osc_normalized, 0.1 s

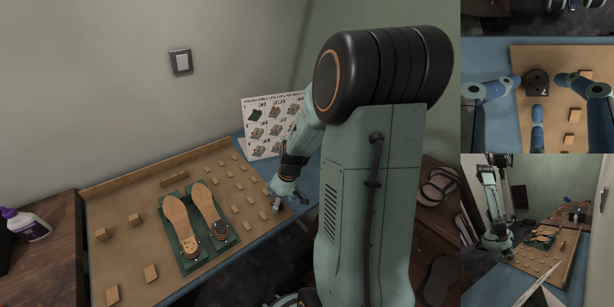R 298 -203 46, -1 0 -100, 50 87 0, 53, tips 0 -34 146, 30 17 147, -30 17 147. Base. Camera 43 167 676, 63 -38 -68, -52 -86 0

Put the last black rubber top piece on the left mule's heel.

[-0.003, 0.000, -0.032, 0.000, 0.000, 0.000, 0.25, 0.000, 0.000, 0.000, 0.000, 0.000, 0.000, 0.000, 0.000, 0.000, 0.000, 0.000, 0.000]
